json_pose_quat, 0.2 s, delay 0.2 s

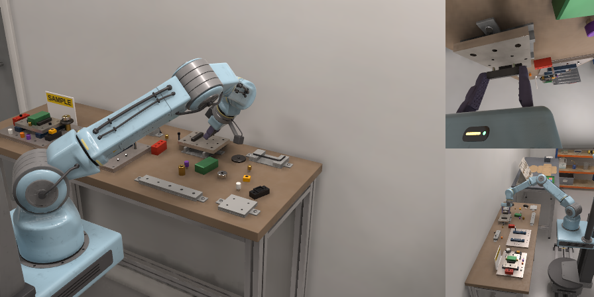R 660 -61 70, 1 57 -82, -100 1 -1, 55. Base. Camera -611 -850 743, 78 45 -43, 50 -87 0
{"arm": {"position": [0.660, -0.061, 0.070], "rotation": [0.214, -0.671, 0.679, 0.207], "gripper": 0.055}, "base": [0.000, 0.000, 0.000]}

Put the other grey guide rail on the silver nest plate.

{"arm": {"position": [0.660, -0.061, 0.059], "rotation": [0.216, -0.670, 0.678, 0.211], "gripper": 0.049}}
